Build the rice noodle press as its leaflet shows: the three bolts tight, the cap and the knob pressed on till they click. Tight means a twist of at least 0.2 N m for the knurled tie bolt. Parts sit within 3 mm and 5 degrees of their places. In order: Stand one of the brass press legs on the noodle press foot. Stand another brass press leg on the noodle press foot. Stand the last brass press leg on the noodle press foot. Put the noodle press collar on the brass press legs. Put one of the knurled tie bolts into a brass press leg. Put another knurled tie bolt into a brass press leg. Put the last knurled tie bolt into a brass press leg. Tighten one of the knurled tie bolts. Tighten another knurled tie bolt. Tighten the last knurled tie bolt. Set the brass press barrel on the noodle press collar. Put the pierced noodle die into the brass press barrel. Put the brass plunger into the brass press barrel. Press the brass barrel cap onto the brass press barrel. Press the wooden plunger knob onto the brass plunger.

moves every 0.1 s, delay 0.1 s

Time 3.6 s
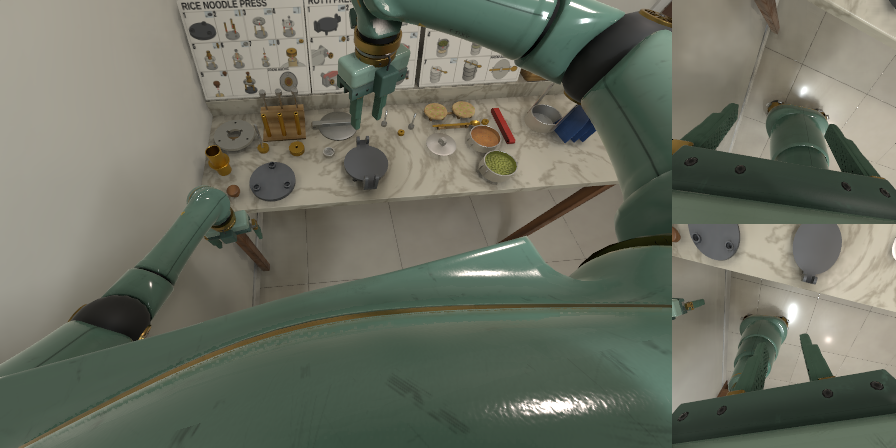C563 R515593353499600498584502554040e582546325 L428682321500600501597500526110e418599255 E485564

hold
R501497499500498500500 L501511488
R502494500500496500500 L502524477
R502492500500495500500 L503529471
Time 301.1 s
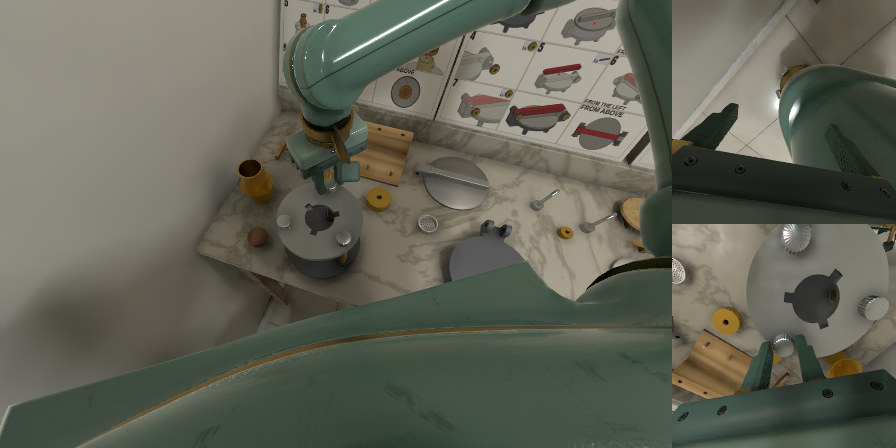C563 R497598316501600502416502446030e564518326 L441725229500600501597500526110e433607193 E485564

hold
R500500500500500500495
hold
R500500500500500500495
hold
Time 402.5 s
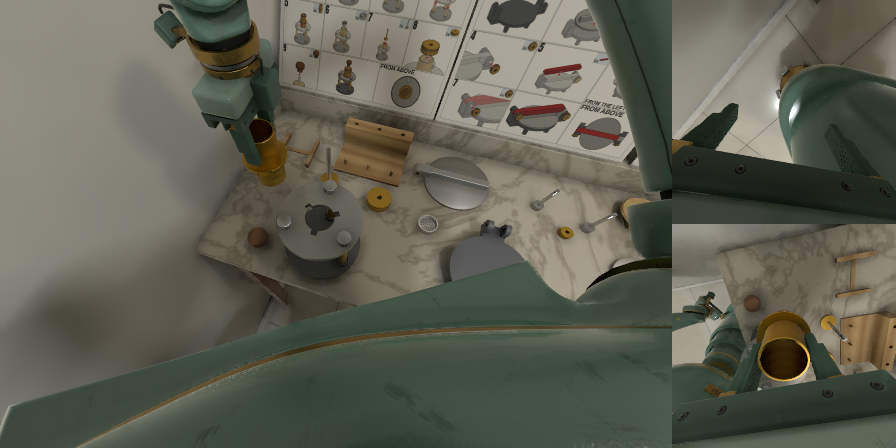C563 R472577319500600499524501597051e544506321 L441725229500600501597500526110e433607192 E485564

R530499474499496500500
R530499475500496500500
R528500476500496500500
R524504480499497499500
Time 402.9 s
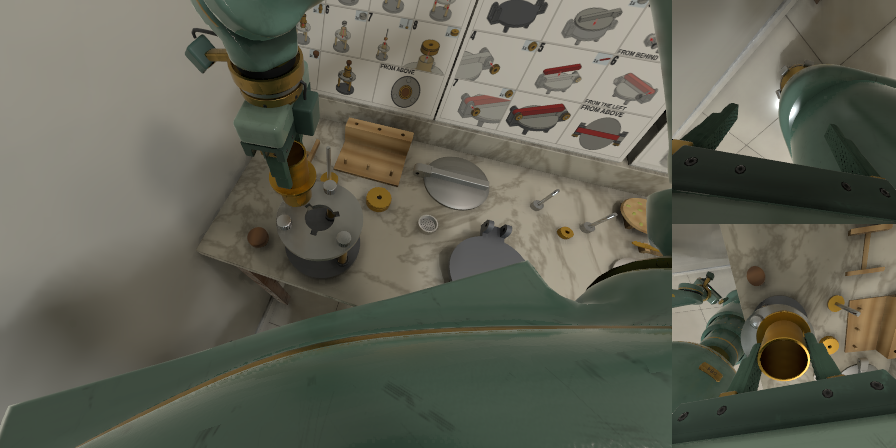C563 R484577309500600499519501598051e554503321 L441725229500600501597500526110e432607192 E485564

R518507485499497499500
R511509491
R504509496500499500500
R501505498
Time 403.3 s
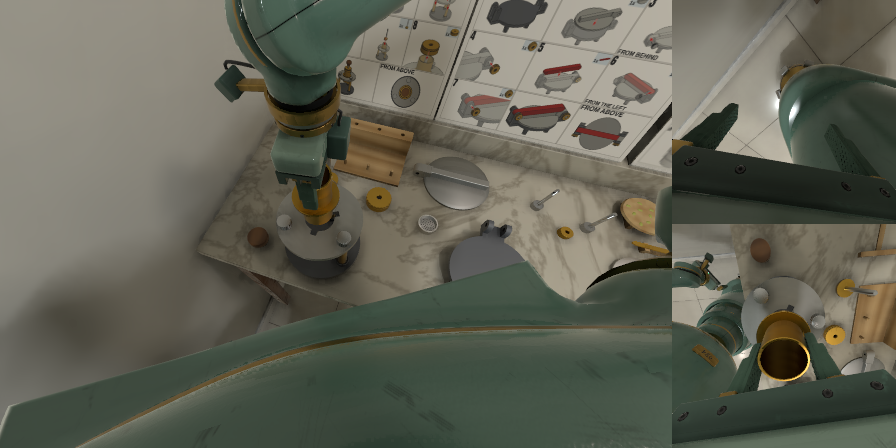C563 R492580303501600498515501599051e559503321 L441725229500600501597500526110e433607193 E485564

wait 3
R500499500
hold
R500500500
hold
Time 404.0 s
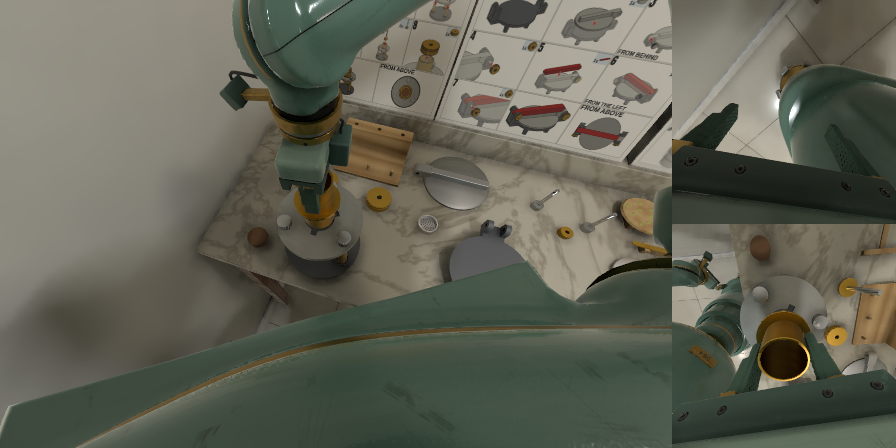C563 R492581302501600498515502599051e559505322 L441725229500600501597500526110e433607193 E485564

hold
hold
R500499499
R500501499
R500503499
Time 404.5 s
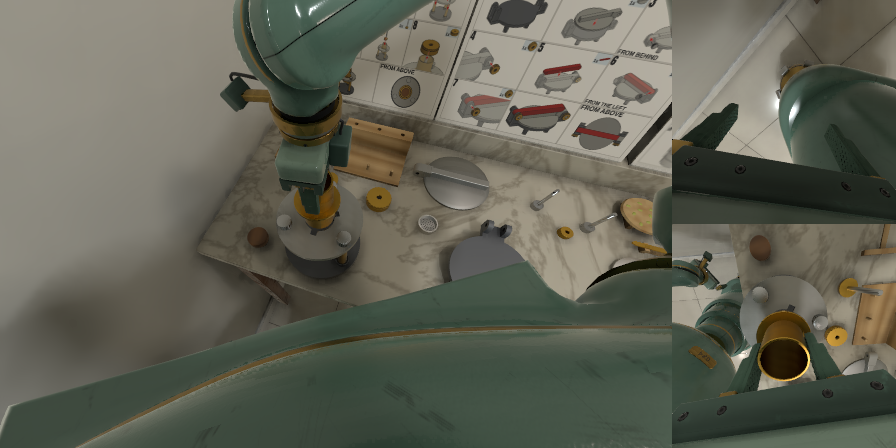C563 R492582302501600498515502599051e559505322 L441725229500600501597500526110e433607193 E485564

R499503499
R499502500
R500501500
R500503500
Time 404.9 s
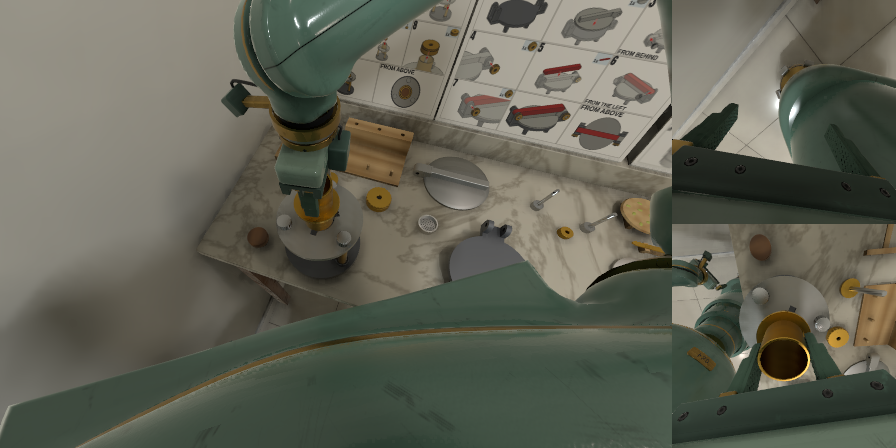C563 R492583302501600498515502599051e558506322 L441725229500600501597500526110e433607193 E485564

R500505500
R500498500
hold
hold
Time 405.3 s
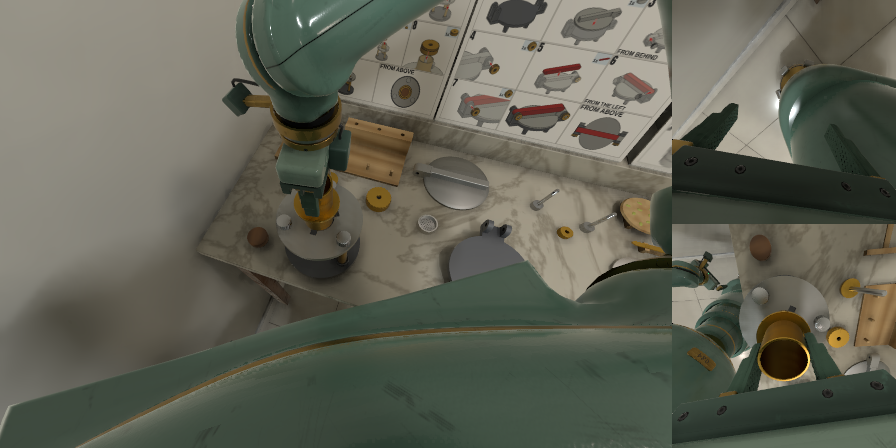C563 R492583302501600498515502599051e559506322 L441725229500600501597500526110e433607193 E485564

hold
hold
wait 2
R501499500
hold
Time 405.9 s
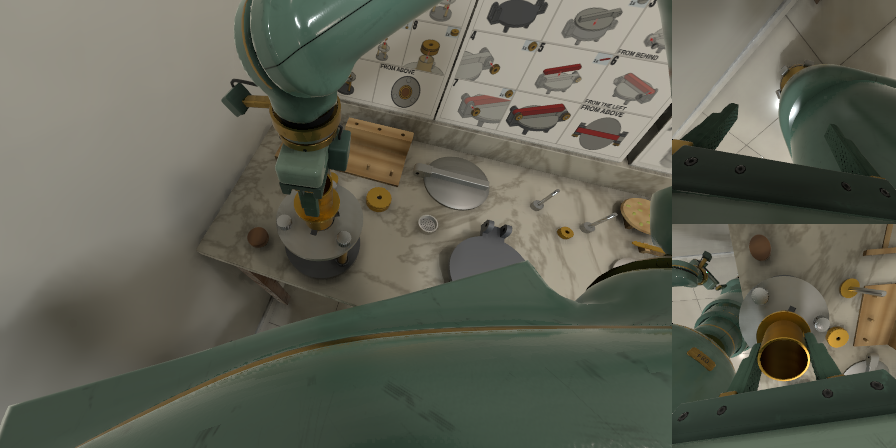C563 R492583302501600498515502599051e558506322 L441725229500600501597500526110e433607193 E485564

R501499500
R501500500
R501501500
R500502500
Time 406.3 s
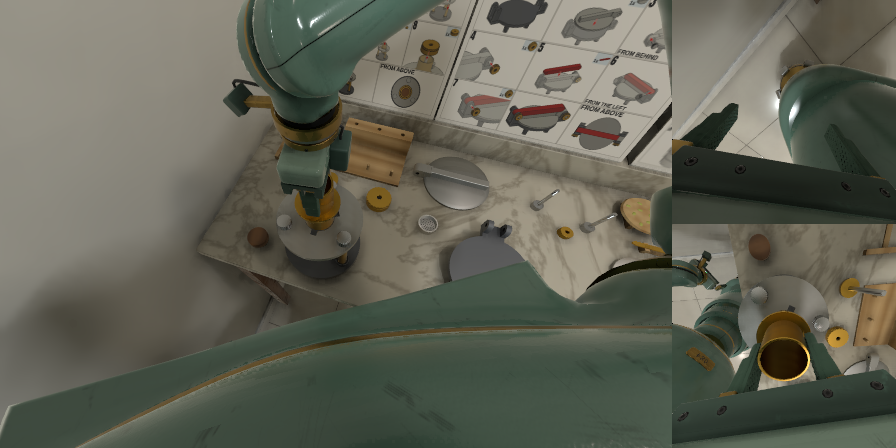C563 R492584302501600498515502599051e559506322 L441725229500600501597500526110e433607193 E485564

R500503500
R500504500
R501505500
R501505500
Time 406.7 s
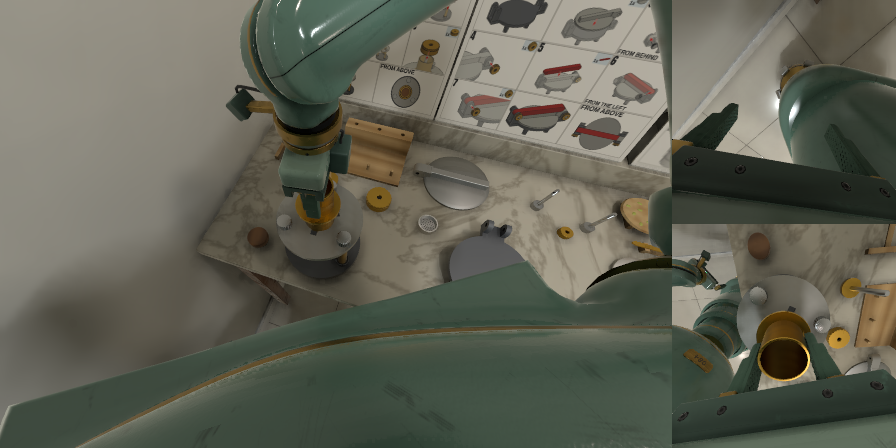C563 R492586302501600498515502599051e558507323 L441725229500600501597500526110e433607193 E485564

R500504500
R500504500
R500504500
R500505500
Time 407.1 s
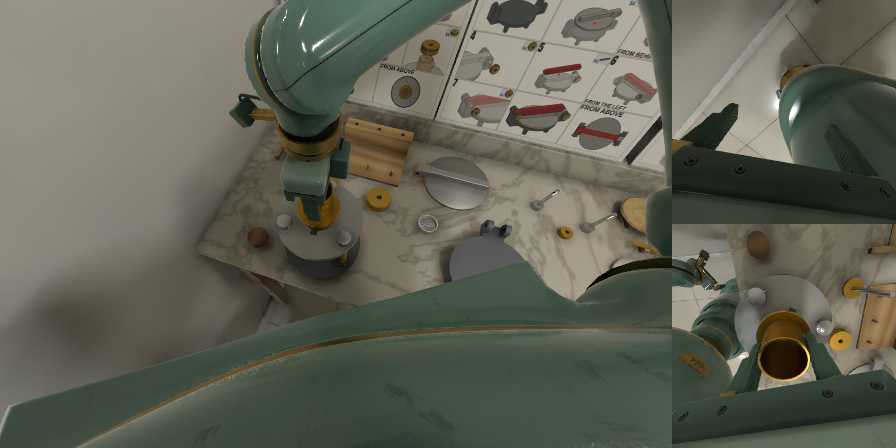C563 R492588302501600498515502599051e558509323 L441725229500600501597500526110e433607193 E485564

R500505500
R500504500
R500504500
R501505500
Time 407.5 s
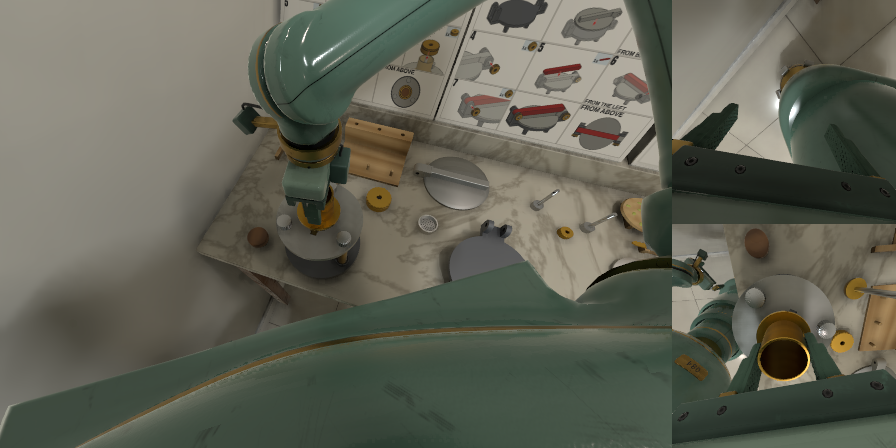C563 R492591302501600498515502599051e557511324 L441725229500600501597500526110e433607193 E485564

R501505500
R501504500
R501503500
R500502500
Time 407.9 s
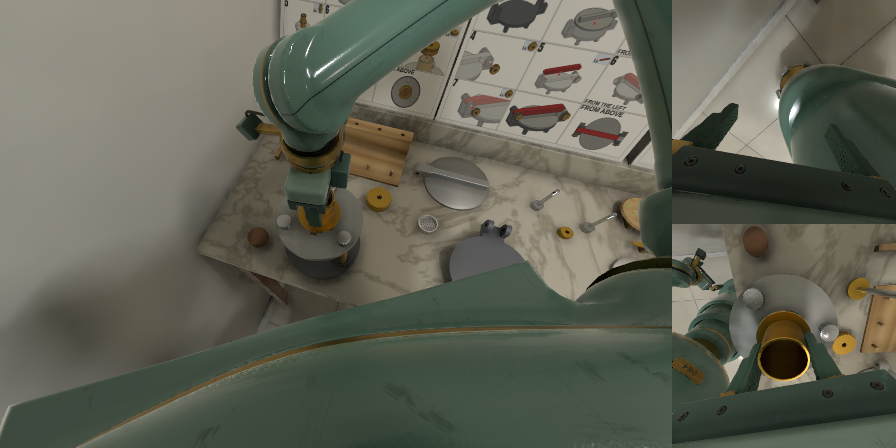C563 R493593302501600498515502599051e557512324 L441725229500600501597500526110e433607193 E485564

R500502500
R500502500
R500499500
hold
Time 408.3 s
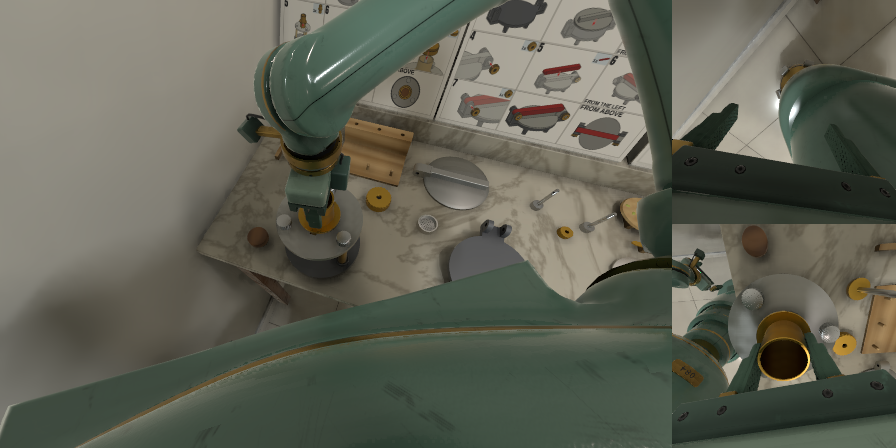C563 R492594303501600499515501599051e557513325 L441725229500600501597500526110e432607193 E485564

hold
hold
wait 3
R500498499500499500500
hold
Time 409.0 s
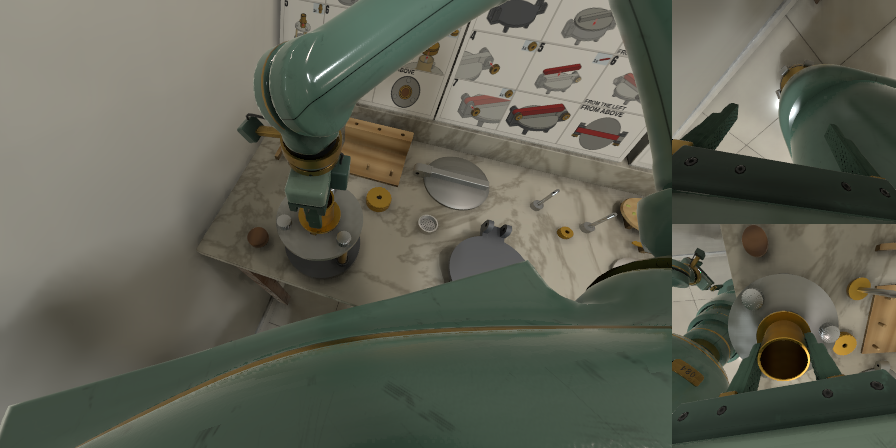C563 R493594302501600498515502599051e557513324 L441725229500600501597500526110e433607193 E485564

R499499499
hold
R500500499
R500501499
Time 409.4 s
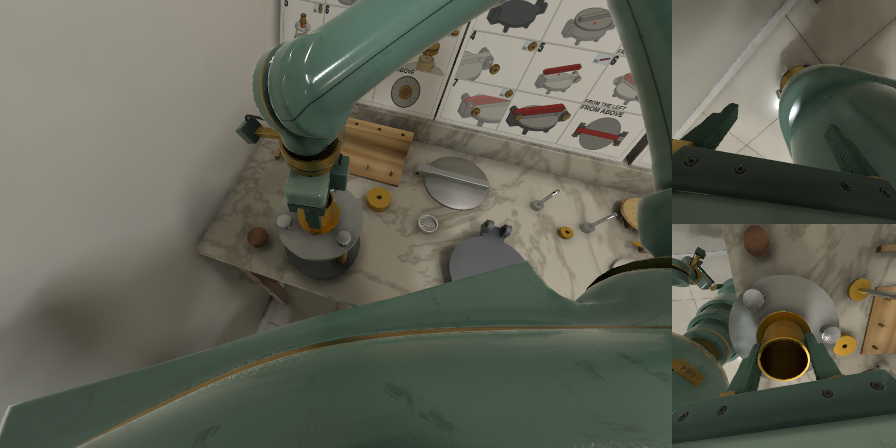C563 R492594302501600498514502599051e557513324 L441725229500600501597500526110e433607193 E485564

R500502500
R500502500
R500502499
R501501499
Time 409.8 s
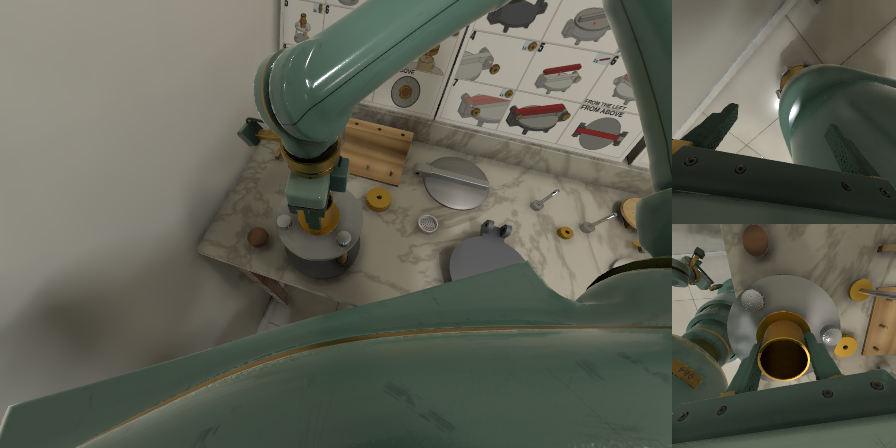C563 R492595302501600498514502599051e556514325 L441725229500600501597500526110e433607193 E485564

R501500500
R501500500
R500501500
R500502499
R500499500
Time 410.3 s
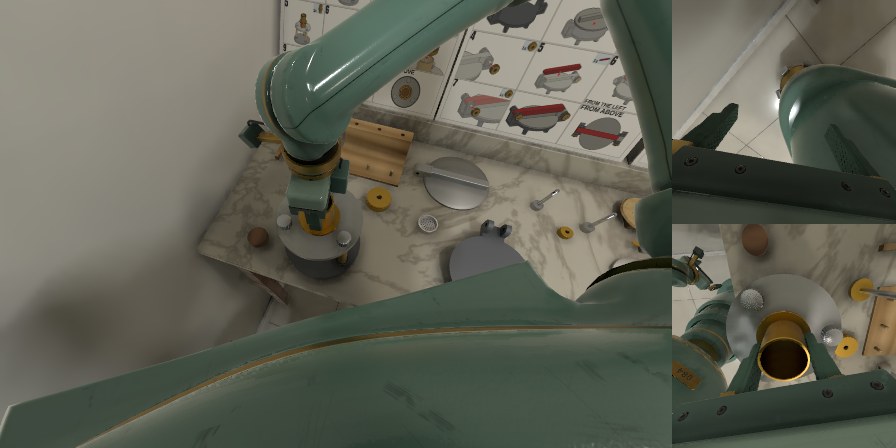C563 R492596302501600498514502599051e556514325 L441725229500600501597500526110e432607193 E485564

hold
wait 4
R500500499500500500515
hold
hold
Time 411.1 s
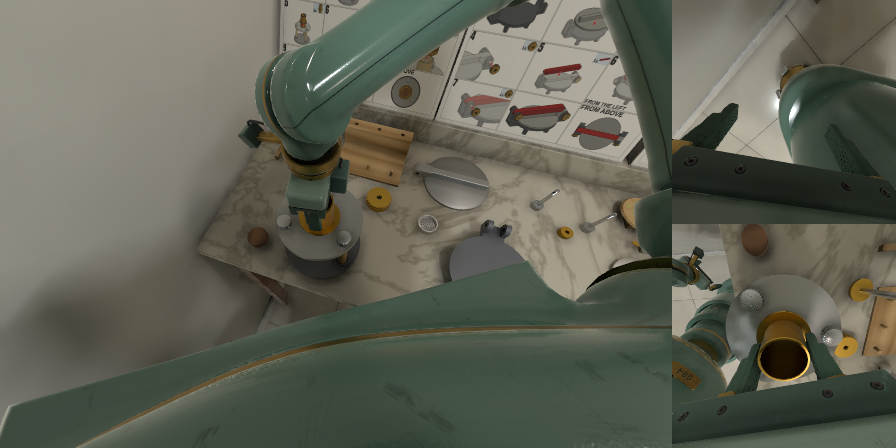C563 R492596302501600498514502599066e556514325 L441725229500600501597500526110e433607193 E485564

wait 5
R501499500
hold
R500499499
hold
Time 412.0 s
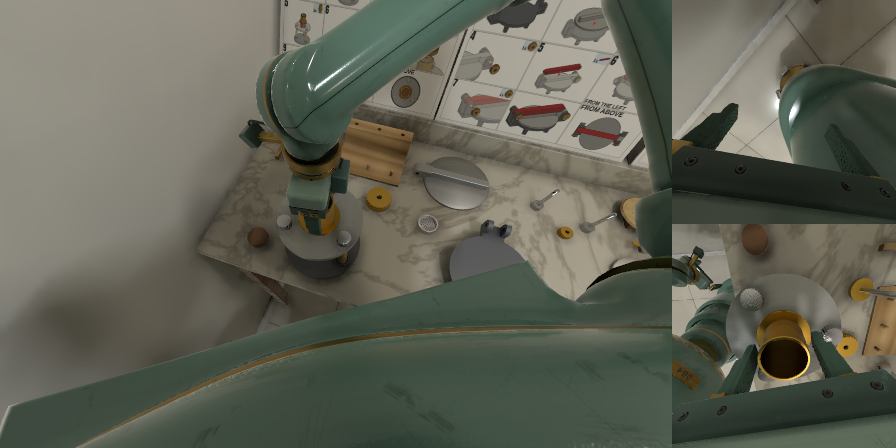C563 R493596302501600498514502599066e556514325 L441725229500600501597500526110e433607193 E485564

hold
R500495500
R500489500
R500480500
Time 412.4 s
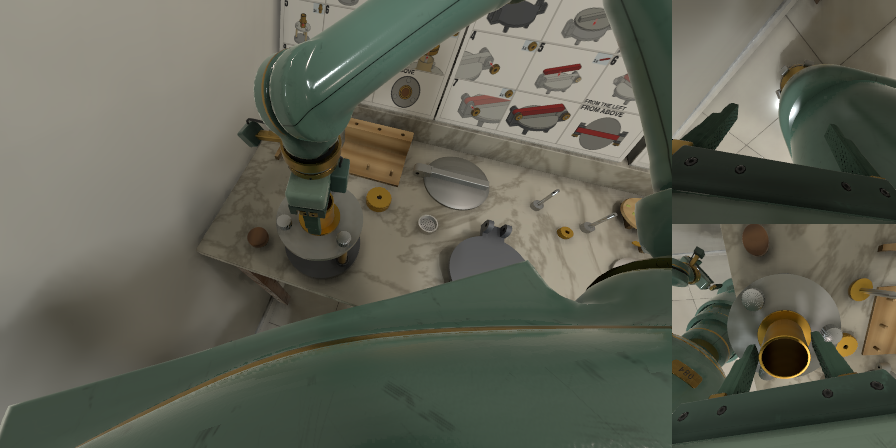C563 R492595302501600498514502599066e556514325 L441725229500600501597500526110e433607193 E485564

R502474500
R511475502
R522479504
R534489506
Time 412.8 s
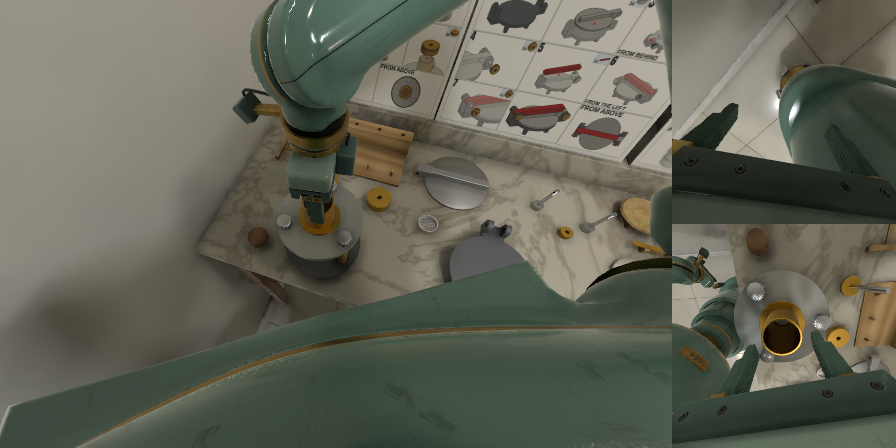C563 R497584303501600498514502599066e564506322 L441725229500600501597500526110e433607193 E485564

R541498507
R544504507
R543508507
R541513507
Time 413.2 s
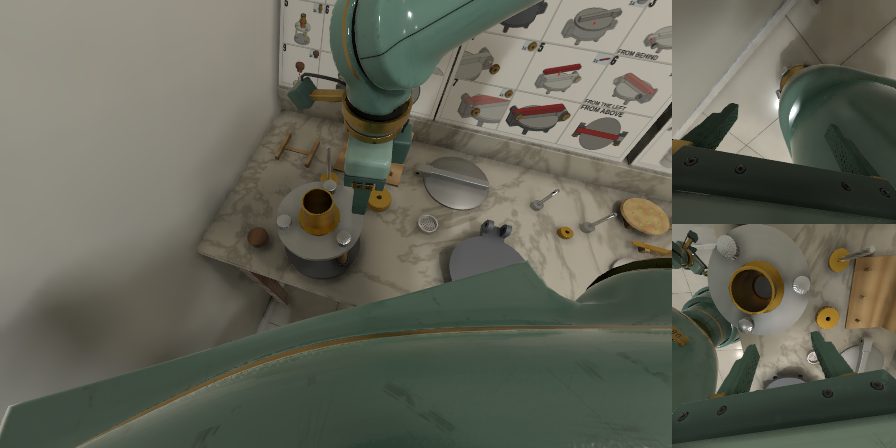C563 R512584306500600498514502599066e578507320 L441725229500600501597500526110e433607193 E485564

R540517507
R538520507
R537523507
R537524506
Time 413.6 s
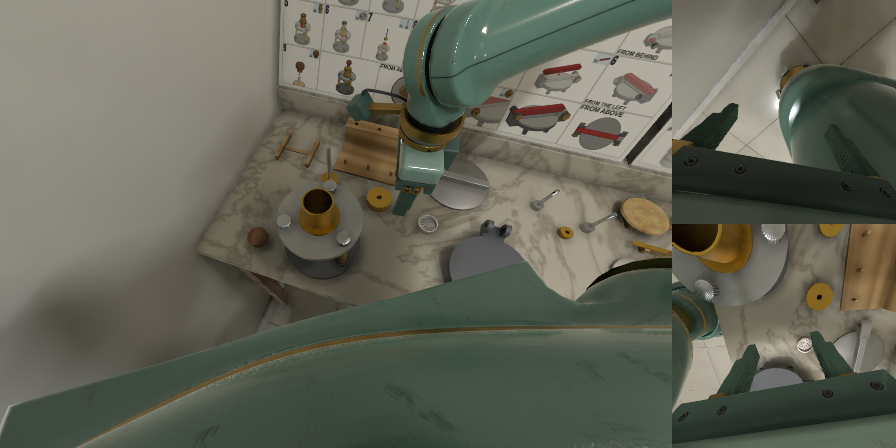C563 R528592309500600498514502599066e596515315 L441725229500600501597500526110e432607193 E485564

R537525506
R536525507
R534526507
R529530506
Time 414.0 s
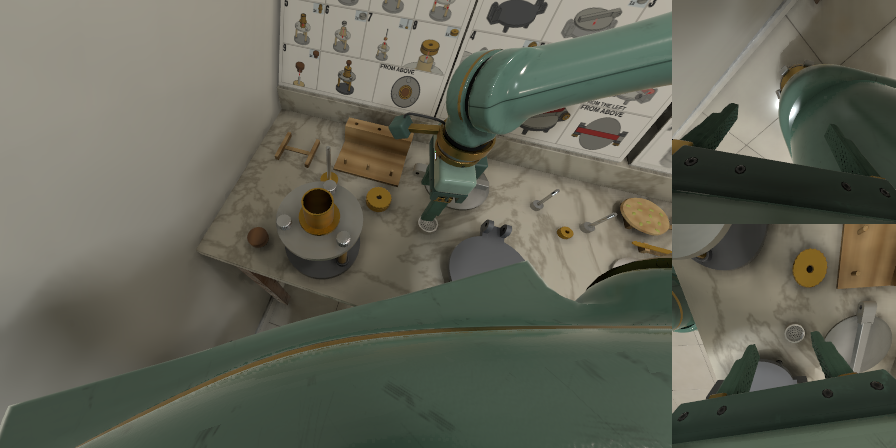C563 R543602312501600498514502599066e611525307 L441725229500600501597500526110e432607193 E485564

R523535505
R514539503
R507539501
R502535500
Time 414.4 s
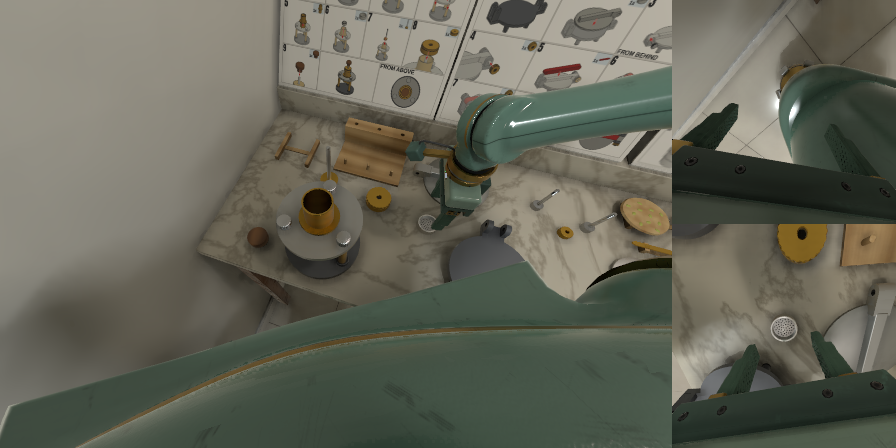C563 R551618314501600498514502599066e617533301 L441725229500600501597500526110e432607193 E485564

R499530499
R499522499
R499515499
R500507499
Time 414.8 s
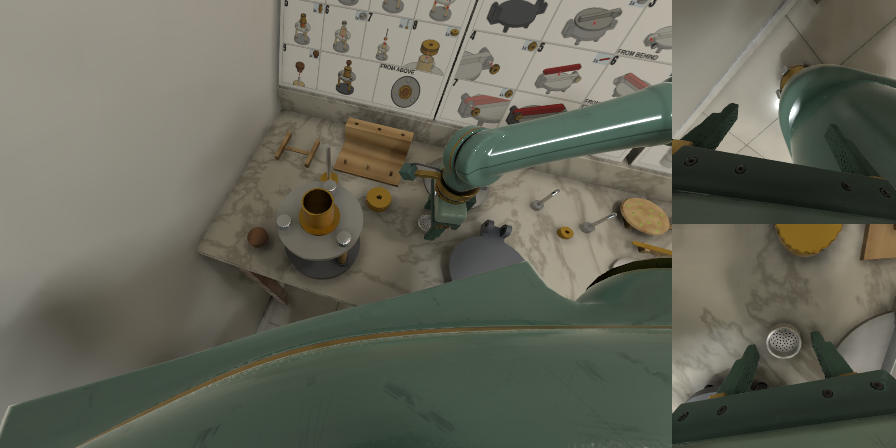C563 R552629313501600498514502599066e615539303 L441725229500600501597500526110e433607193 E485564

hold
hold
hold
R500500500500500500495
hold
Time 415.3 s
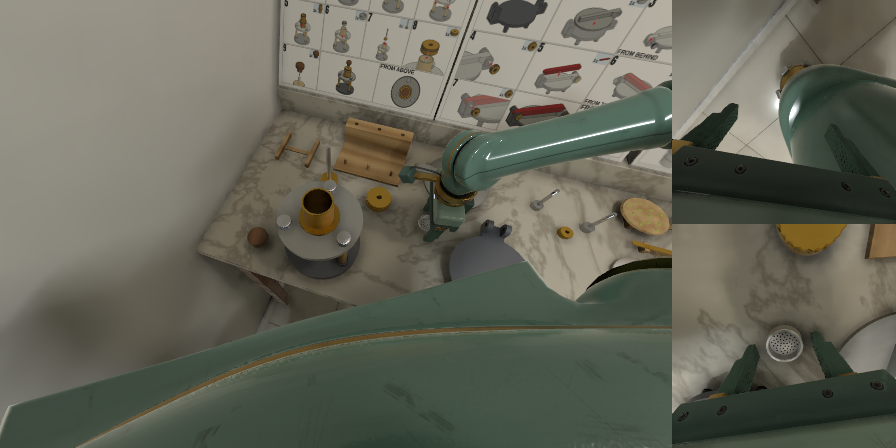C563 R552630313501600498514502599066e615540304 L441725229500600501597500526110e432607193 E485564

R500500500500500500495
hold
R500499500500500500495
hold
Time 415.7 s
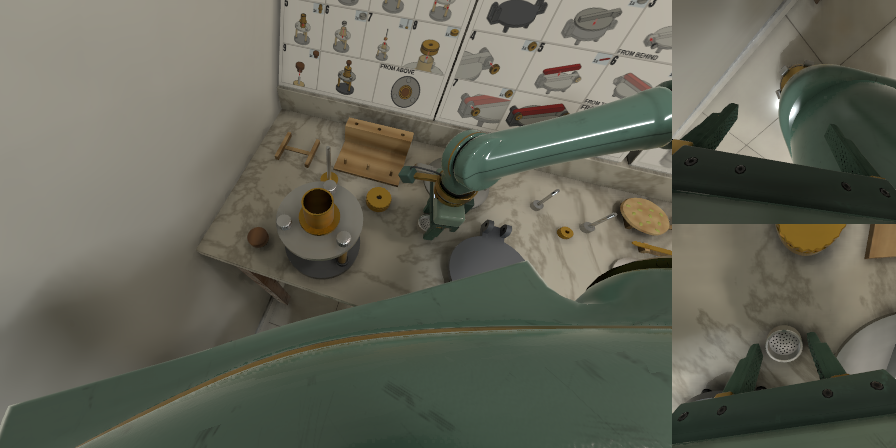C563 R552630313501600498514502599057e615540304 L441725229500600501597500526110e432607193 E485564

hold
R500500500500500500495
hold
R500500500500500500495
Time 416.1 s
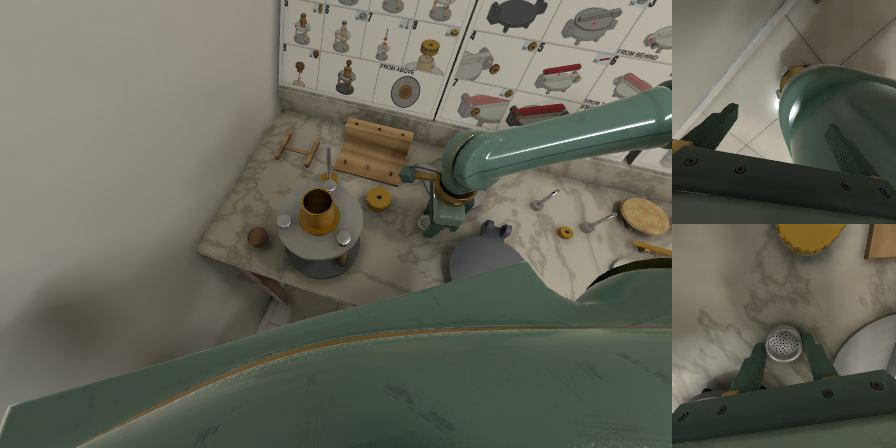C563 R552630313501600498514502599047e615539304 L441725229500600501597500526110e433607193 E485564

hold
R500499499500500500495
hold
R500500500500500500495
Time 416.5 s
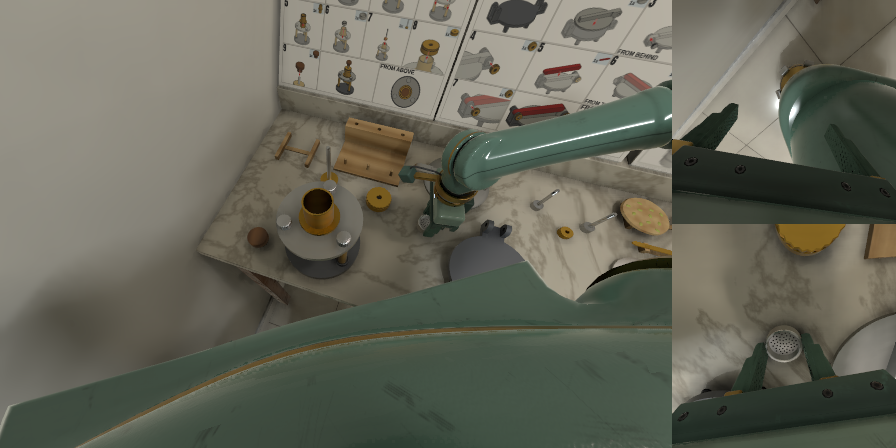C563 R552630313501600498514502599044e615540304 L441725229500600501597500526110e433607193 E485564

R500500500
R500500500500500500504
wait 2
R500495500
R499489500
R499481499
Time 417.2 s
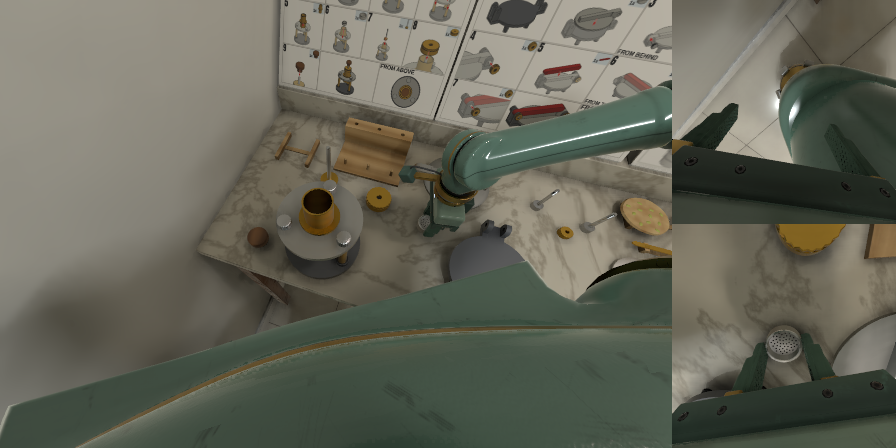C563 R552630313501600498514502599043e615539303 L441725229500600501597500526110e433607193 E485564

R499474499
R499467499
R497462499e505483495
R492461498e501480500
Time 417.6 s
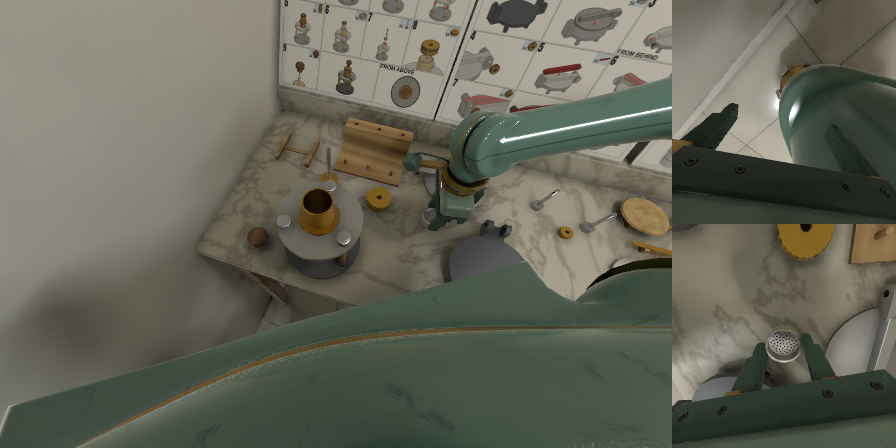C563 R551617313501600498514502599043e618533300 L441725229500600501597500526110e432607193 E485564

R487462496
R480466495
R475470495
R470472495
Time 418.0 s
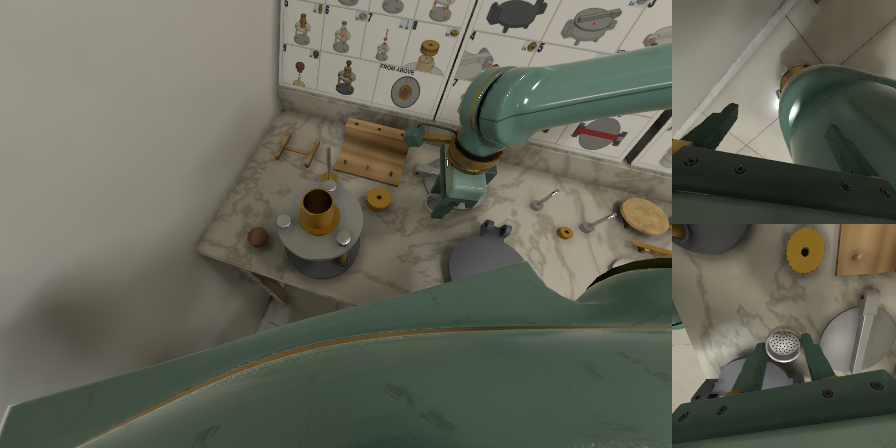C563 R546604312501600498514501599043e615528303 L441726229500600501597500526110e432607193 E485564

R468473494
R468473494
R469473495
R468473496
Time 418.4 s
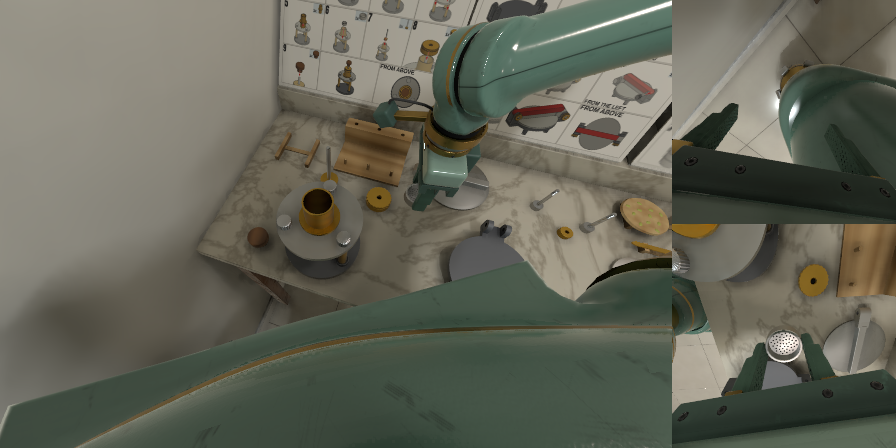C563 R534593310501600498514501599043e604519311 L441726229500600501597500526110e433607193 E485564

R468476496
R466481495
R463485493
R460491492
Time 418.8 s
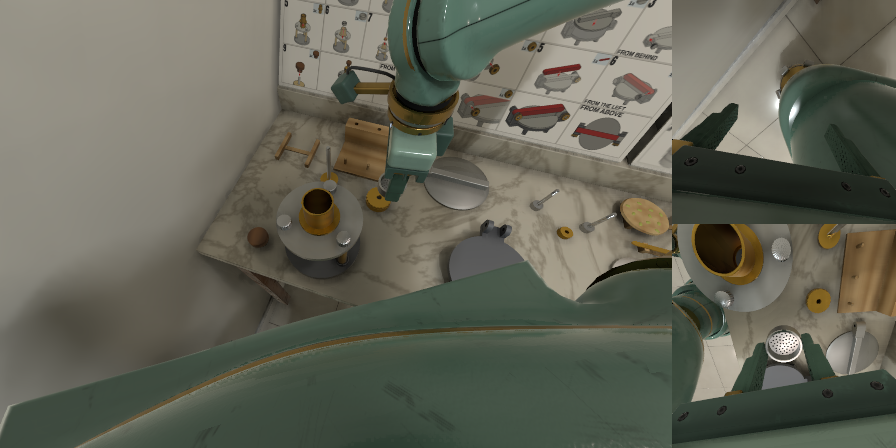C563 R520583308501600498514502599043e589509317 L441726229500600501597500526110e433607193 E485564

R459496492
R459499492
R460500492
R466502492
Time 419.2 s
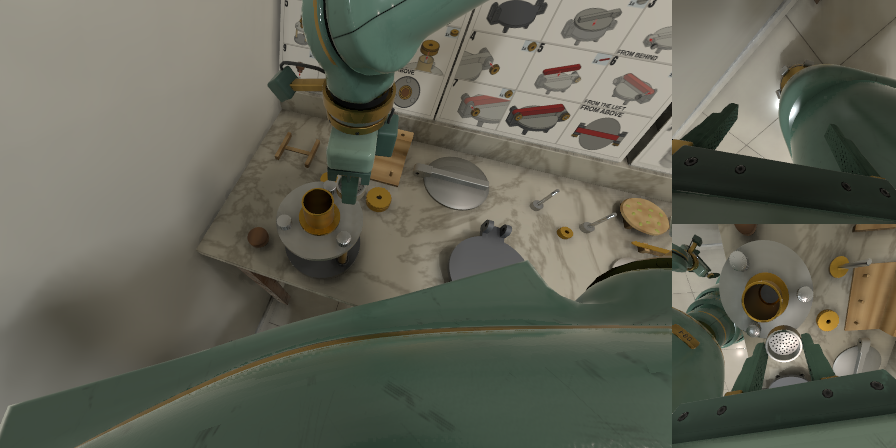C563 R501580304502600498514502599043e566504321 L441726229500600501597500526110e433607193 E485564

R474505494
R486508498
R495510500
R500507500
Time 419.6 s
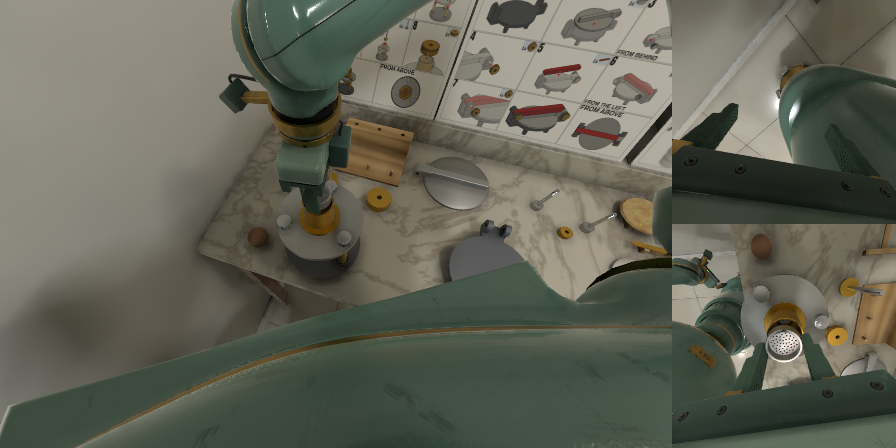C563 R492582302501600498514502599043e558505322 L441726229500600501597500526110e433607193 E485564

hold
hold
R501500500
R502500501
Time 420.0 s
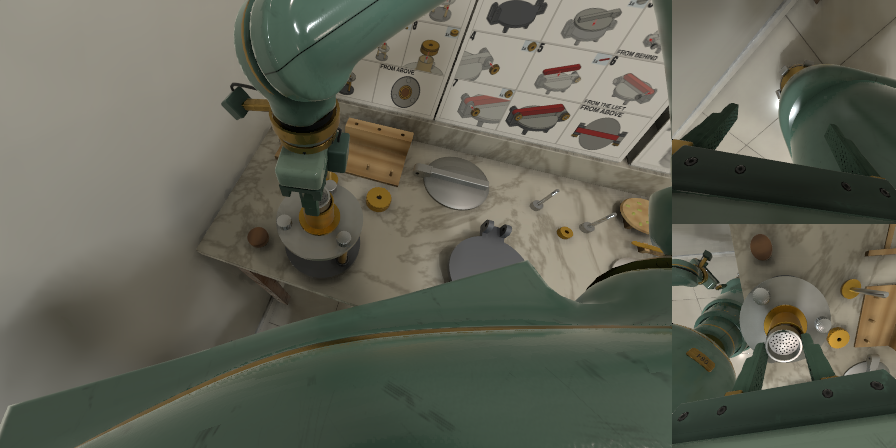C563 R492584302501600498514502599043e558506322 L441726229500600501597500526110e433607193 E485564

R502501501
hold
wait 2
R500500500
R500501501
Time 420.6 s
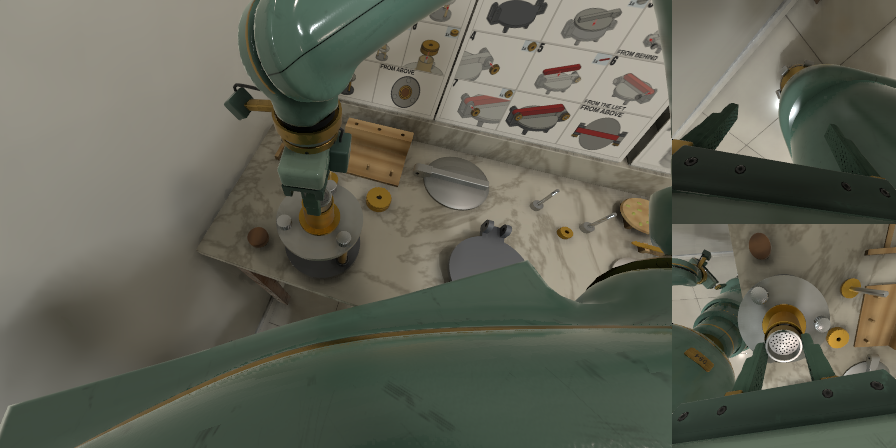C563 R492585302501600498514502599043e558507323 L441726229500600501597500526110e433607193 E485564

hold
R500501500
R500501500
R501502500
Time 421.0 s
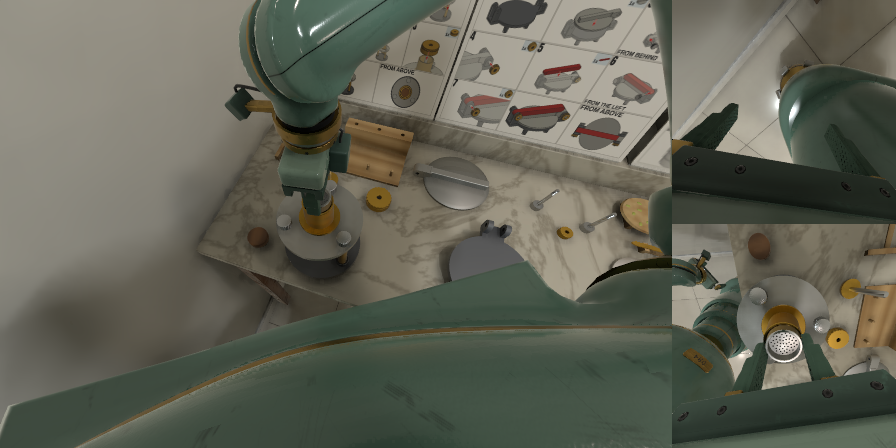C563 R492585303501600498514502599043e558507323 L441726229500600501597500526110e433607193 E485564

R501502500
R500500500
R500498500
hold
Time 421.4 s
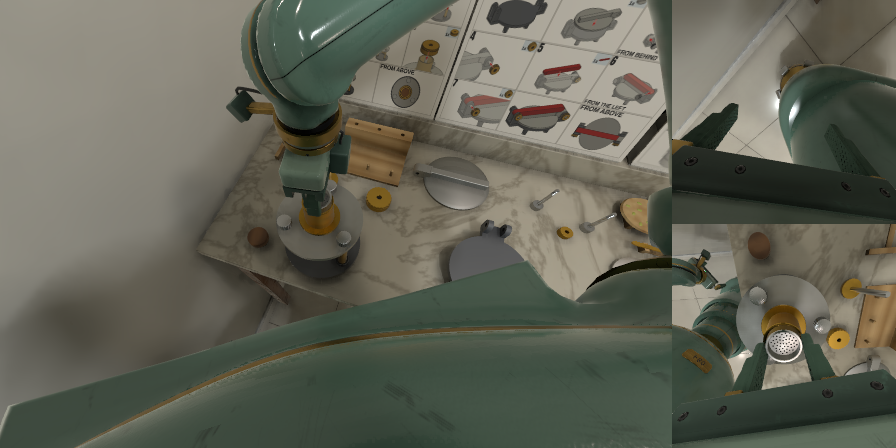C563 R492586303501600498514502599043e558507323 L441726229500600501597500526110e433607193 E485564

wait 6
R499500499
R500501499
hold
R500501500
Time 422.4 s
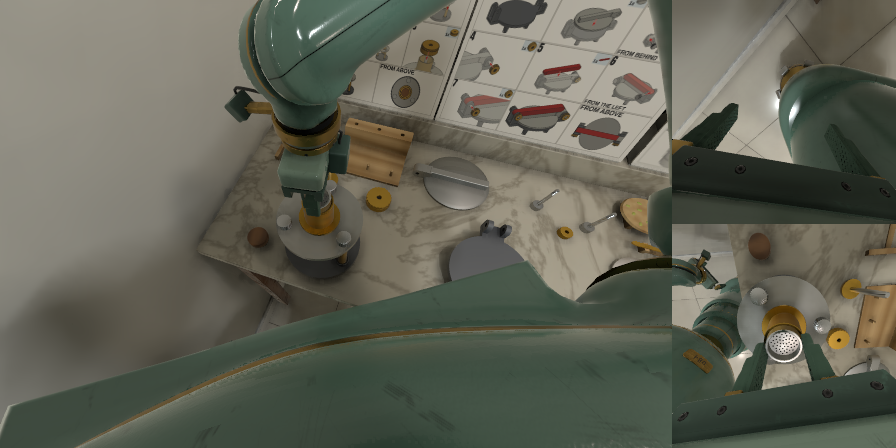C563 R492586302501600498514502599043e558507323 L441726229500600501597500526110e433607193 E485564

R500502500
hold
R501502499
hold
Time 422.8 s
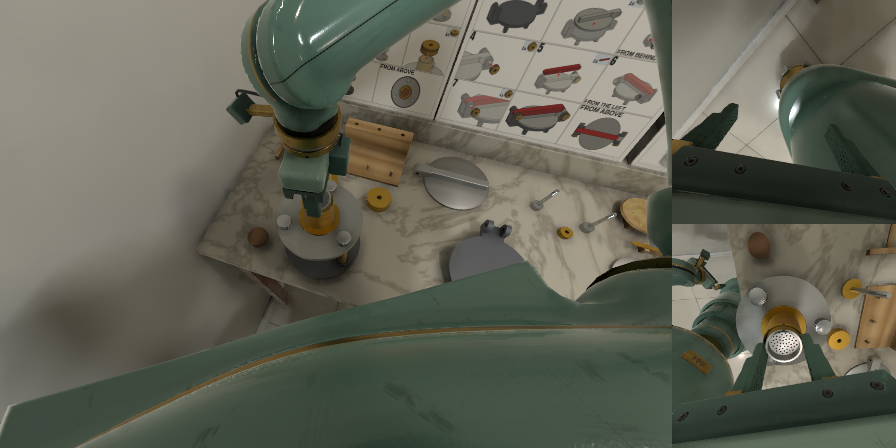C563 R492586303501600498514502599043e558508323 L441726229500600501597500526110e433607193 E485564

hold
R500500500
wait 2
R500500500500500500514
R500500499500500500511
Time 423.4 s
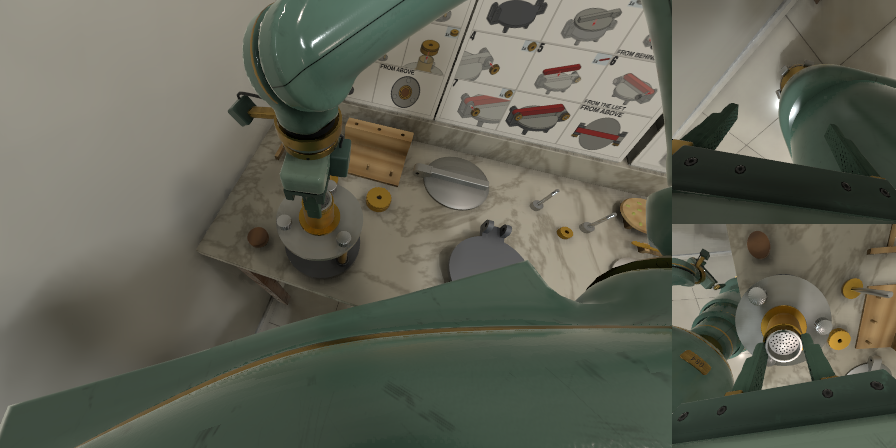C563 R492587302501600498514502599043e558508323 L441726229500600501597500526110e433607193 E485564

hold
hold
hold
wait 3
R500495500
